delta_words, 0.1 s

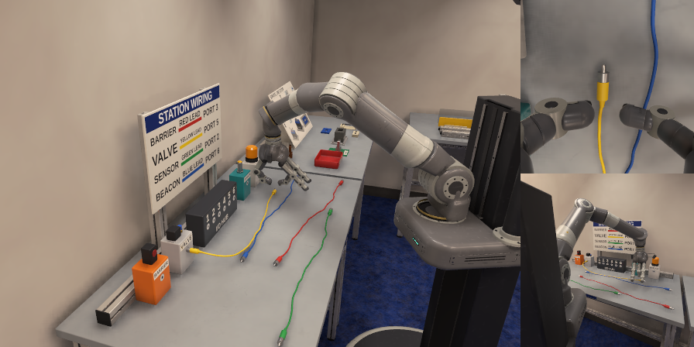R 62 652 1444, 6 99 9, 96 -3 -28, 22, tips 0 -24 158, 30 124 158, 0 22 160, -30 125 157. Base. Camera 699, 0 39 92, 100 -1 0

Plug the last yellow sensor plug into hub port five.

R left 3 down 27 tipaway 0 open 1t500500500i500502499m500501500r500501500 B500500500
